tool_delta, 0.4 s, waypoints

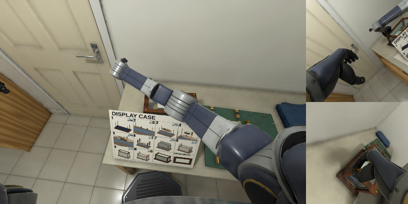R -36 609 474, 0 100 1, 96 0 26, 7, tips 17 35 123, 23 54 123, 7 61 123, -10 41 62, -22 40 56. L -456 318 210, 8 98 19, -36 21 -91, 66, tips 15 -6 125, 21 -87 125, 4 -87 125, -12 -88 122, -27 -89 109. Base. Head -9 56. Camera 1577, 0 83 55, 100 0 0

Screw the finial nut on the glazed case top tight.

R495500510500499510493t501515495i500497498m499492499r500501498l500500499 L500499500501500500500t500500500i500500500m500499500r500500500l500499500 B499500500 E501499
